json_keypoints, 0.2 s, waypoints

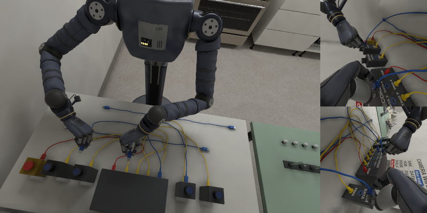R 566 -224 168, 64 -7 -77, 9 100 -1, 4, tips 15 33 124, 15 59 126, 6 45 63, -10 43 56, -22 42 51. L 567 -18 170, 64 6 -77, -9 100 1, 4, tips 14 -34 124, 16 -60 125, 7 -45 63, -10 -43 56, -22 -42 50. Base. Camera 698 86 850, -49 -1 -87, -14 99 7
{"right": {"points": [489.7, -215.6, 260.1, 565.3, -235.6, 168.2, 567.5, -211.6, 168.1], "thumb": [15.2, 33.3, 124.3], "index": [15.4, 59.4, 125.9], "middle": [6.4, 45.5, 63.0], "ring": [-10.0, 43.0, 55.6], "little": [-21.8, 41.6, 51.1]}, "left": {"points": [490.6, -25.2, 262.4, 566.1, -5.8, 170.4, 568.2, -29.3, 170.2], "thumb": [14.5, -33.8, 124.2], "index": [15.6, -59.9, 125.5], "middle": [6.8, -44.7, 62.6], "ring": [-10.4, -43.3, 55.7], "little": [-22.0, -41.7, 50.4]}, "base": [0.0, 0.0, 0.000]}

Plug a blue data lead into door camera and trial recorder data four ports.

{"right": {"points": [505.7, -211.8, 219.9, 582.9, -222.4, 128.0, 582.9, -202.4, 127.9], "thumb": [17.2, 53.3, 117.5], "index": [18.5, 39.7, 118.2], "middle": [6.3, 45.5, 63.0], "ring": [-10.2, 43.2, 55.3], "little": [-21.1, 40.8, 52.0]}, "left": {"points": [505.9, -29.5, 220.7, 583.4, -18.9, 129.2, 583.5, -38.9, 129.2], "thumb": [16.7, -51.6, 118.2], "index": [18.6, -42.3, 118.7], "middle": [6.8, -44.8, 62.6], "ring": [-10.6, -43.6, 55.5], "little": [-21.6, -41.7, 50.4]}, "base": [0.1, 0.0, 0.000]}
